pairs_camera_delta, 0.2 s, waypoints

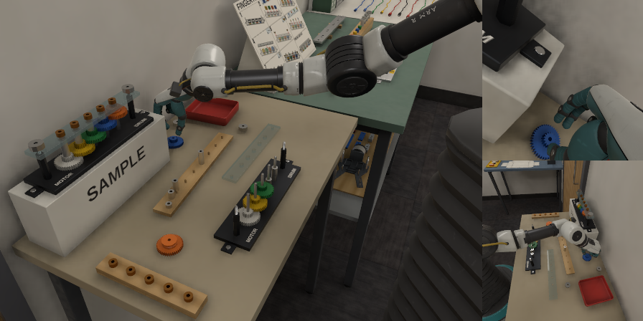R -181 -84 1062, -4 81 59, -88 -30 36, 28, tips 16 25 125, 24 68 126, 6 68 125, -10 40 66, -21 39 60. Base. Camera 608, 0 -81 -59

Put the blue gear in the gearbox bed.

position x=+0 y=+9 z=+4 rotation rx=+0.2 ry=-0.1 rz=+0.1 grip=+1 thumb thumb_x=+0 thumb_y=+0 thumb_z=+0 index index_x=+0 index_y=+0 index_z=+0 middle middle_x=+0 middle_y=+0 middle_z=+0 ring ring_x=+0 ring_y=+0 ring_z=-1 little little_x=+0 little_y=+1 little_z=-2 | base forward=+0 left=+1 turn_left=+0.1
